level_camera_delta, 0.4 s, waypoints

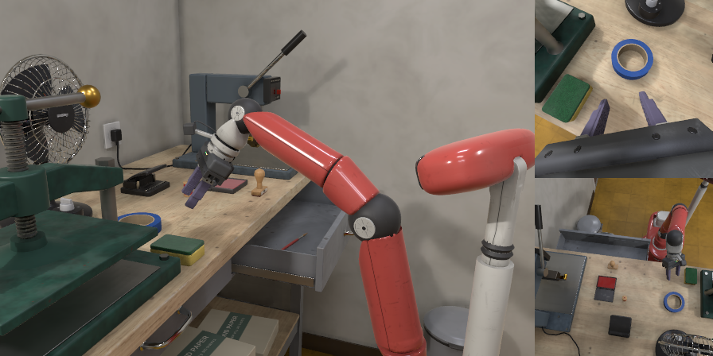R -173 332 1009, -57 82 0, -27 -19 94, 53. Camera 578, 0 27 96, 100 -1 0

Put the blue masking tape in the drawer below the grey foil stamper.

R406513467478516498500
